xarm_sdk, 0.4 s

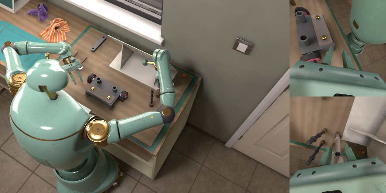R 561 -288 999, 0 0 -100, 86 50 0, 40. L 345 147 910, -38 -66 -65, -87 50 0, 30. Base. Camera -167 -631 2248, 41 25 -88, 52 -85 0
right.set_servo_cartesian([560.6, -288.2, 999.1, 180.0, 0.1, 120.1])
right.set_gripper_position(309)
left.set_servo_cartesian([344.7, 146.8, 909.7, -179.6, -49.8, -120.3])
left.set_gripper_position(231)
base.move(0.0, 0.0, 0.0)

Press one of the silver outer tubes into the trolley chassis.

right.set_servo_cartesian([560.6, -287.8, 999.0, 180.0, 0.1, 120.1])
right.set_gripper_position(0)
left.set_servo_cartesian([344.8, 146.8, 909.6, -179.6, -49.8, -120.3])
left.set_gripper_position(236)
base.move(0.0, -0.1, 0.0)
